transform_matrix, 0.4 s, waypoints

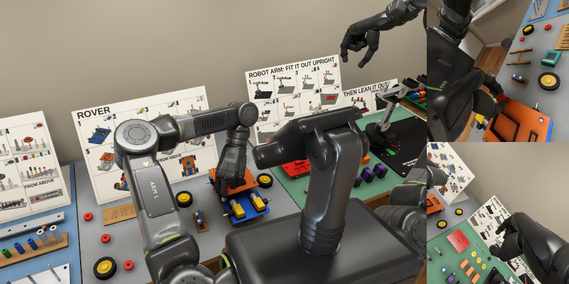R 461 -351 410, 0 0 -100, 91 42 1, 17, tips 15 24 124, 15 69 126, 6 44 74, -10 40 66, -21 40 59. L 381 44 104, 0 0 -100, 82 -57 0, 18, tips 15 -28 124, 24 -61 126, 6 -62 125, -10 -43 56, -22 -42 51. Base. Camera -156 249 758, 73 -23 -64, -30 -95 0
right matrix: -0.422 0.907 0.004 0.461 0.907 0.422 0.003 -0.351 0.001 0.005 -1.000 0.410; gripper: 0.017; thumb: 0.015 0.024 0.124; index: 0.015 0.069 0.126; middle: 0.006 0.044 0.074; ring: -0.010 0.040 0.066; little: -0.021 0.040 0.059
left matrix: 0.568 0.823 0.000 0.381 0.823 -0.568 0.000 0.044 0.000 0.000 -1.000 0.104; gripper: 0.018; thumb: 0.015 -0.028 0.124; index: 0.024 -0.061 0.126; middle: 0.006 -0.062 0.125; ring: -0.010 -0.043 0.056; little: -0.022 -0.042 0.051
base: 0.000 0.000 0.000

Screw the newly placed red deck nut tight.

right matrix: -0.422 0.907 0.004 0.461 0.907 0.422 0.003 -0.351 0.001 0.005 -1.000 0.409; gripper: 0.018; thumb: 0.016 0.024 0.125; index: 0.015 0.068 0.125; little: -0.021 0.039 0.060
left matrix: 0.578 0.816 0.001 0.380 0.816 -0.578 0.005 0.045 0.005 -0.002 -1.000 0.105; gripper: 0.003; thumb: 0.015 -0.035 0.123; index: 0.023 -0.055 0.124; middle: 0.006 -0.058 0.124; little: -0.021 -0.042 0.051
